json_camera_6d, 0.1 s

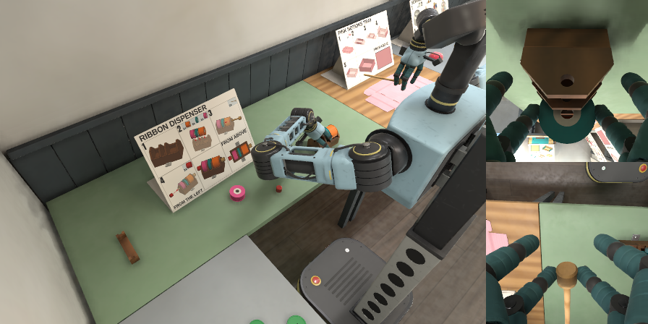R 603 -301 1162, 1 69 72, -76 48 -45, 48, tips 19 -33 131, 19 32 131, -19 16 134, -19 -17 134. L 323 -104 1295, 50 26 83, -61 -57 55, 98, tips 19 57 131, 19 -57 131, -19 -34 134, -19 34 134. Base. Camera 922, -1 -69 -72
{"right": {"position": [0.603, -0.301, 1.162], "rotation": [0.655, 0.541, -0.528, -0.756, 0.479, -0.447], "gripper": 0.048, "thumb": [0.019, -0.033, 0.131], "index": [0.019, 0.032, 0.131], "middle": [-0.019, 0.016, 0.134], "ring": [-0.019, -0.017, 0.134]}, "left": {"position": [0.323, -0.104, 1.295], "rotation": [-0.610, 0.783, 0.124, -0.614, -0.566, 0.550], "gripper": 0.098, "thumb": [0.019, 0.057, 0.131], "index": [0.019, -0.057, 0.131], "middle": [-0.019, -0.034, 0.134], "ring": [-0.019, 0.034, 0.134]}, "base": [0.000, 0.000, 0.000]}

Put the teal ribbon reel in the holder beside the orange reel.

{"right": {"position": [0.603, -0.301, 1.162], "rotation": [0.655, 0.541, -0.528, -0.756, 0.479, -0.446], "gripper": 0.049, "thumb": [0.019, -0.033, 0.131], "index": [0.019, 0.032, 0.131], "middle": [-0.019, 0.004, 0.130], "ring": [-0.019, -0.004, 0.130]}, "left": {"position": [0.323, -0.094, 1.303], "rotation": [-0.604, 0.786, 0.134, -0.616, -0.566, 0.548], "gripper": 0.098, "thumb": [0.019, 0.057, 0.131], "index": [0.019, -0.058, 0.131], "middle": [-0.019, -0.016, 0.131], "ring": [-0.019, 0.017, 0.131]}, "base": [0.000, 0.000, 0.000]}
